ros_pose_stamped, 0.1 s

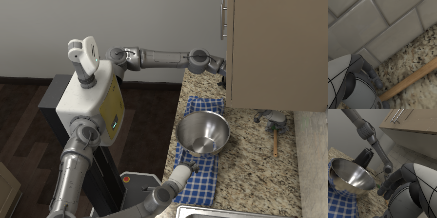R 476 -232 219, 20 43 -88, 37 80 47, 42, tips 14 22 134, 25 79 136, 6 80 135, -12 80 131. L 851 179 12, 0 -1 -100, -100 2 0, 15, tips 16 -29 122, 18 -73 123, 7 -47 80, -11 -43 71. Camera 660 -923 1409, -21 64 -74, 98 18 -13
right_pose: {position: {x: 0.4764, y: -0.2319, z: 0.2192}, orientation: {x: 0.206, y: 0.948, z: 0.239, w: 0.051}}
right_gripper: {position: 0.0415}
right_thumb: {thumb_x: 0.0138, thumb_y: 0.0217, thumb_z: 0.1344}
right_index: {index_x: 0.0249, index_y: 0.0791, index_z: 0.1357}
right_middle: {middle_x: 0.0064, middle_y: 0.0798, middle_z: 0.1353}
right_ring: {ring_x: -0.0116, ring_y: 0.0801, ring_z: 0.1312}
left_pose: {position: {x: 0.8508, y: 0.1788, z: 0.0118}, orientation: {x: 0.700, y: -0.714, z: 0.000, w: 0.003}}
left_gripper: {position: 0.0148}
left_thumb: {thumb_x: 0.0161, thumb_y: -0.0289, thumb_z: 0.1221}
left_index: {index_x: 0.0178, index_y: -0.0729, index_z: 0.1234}
left_middle: {middle_x: 0.0068, middle_y: -0.0470, middle_z: 0.0804}
left_ring: {ring_x: -0.0105, ring_y: -0.0435, ring_z: 0.0710}

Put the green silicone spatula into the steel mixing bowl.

right_pose: {position: {x: 0.4763, y: -0.2318, z: 0.2192}, orientation: {x: 0.206, y: 0.948, z: 0.239, w: 0.051}}
right_gripper: {position: 0.0418}
right_thumb: {thumb_x: 0.0134, thumb_y: 0.0219, thumb_z: 0.1344}
right_index: {index_x: 0.0247, index_y: 0.0785, index_z: 0.1355}
right_middle: {middle_x: 0.0071, middle_y: 0.0799, middle_z: 0.1352}
right_ring: {ring_x: -0.0116, ring_y: 0.0804, ring_z: 0.1311}
left_pose: {position: {x: 0.8504, y: 0.1792, z: 0.0044}, orientation: {x: 0.700, y: -0.714, z: 0.001, w: 0.002}}
left_gripper: {position: 0.0150}
left_thumb: {thumb_x: 0.0162, thumb_y: -0.0288, thumb_z: 0.1222}
left_index: {index_x: 0.0176, index_y: -0.0732, index_z: 0.1237}
left_middle: {middle_x: 0.0068, middle_y: -0.0470, middle_z: 0.0805}
left_ring: {ring_x: -0.0105, ring_y: -0.0435, ring_z: 0.0711}
